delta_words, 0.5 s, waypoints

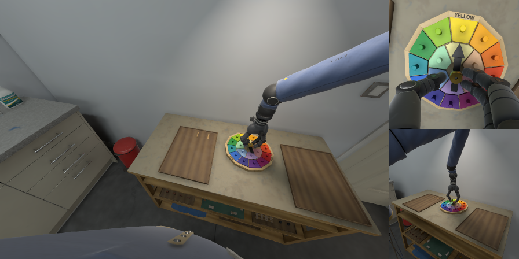R 347 636 514, 0 100 0, 100 0 5, 34, tips 0 -29 176, 15 28 178, -15 28 178. Base. Camera 714, 0 70 71, 100 0 0

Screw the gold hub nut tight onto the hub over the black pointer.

R right 1 down 2 ccw 2 close 1t500501500i500501500m500500500 B500500500
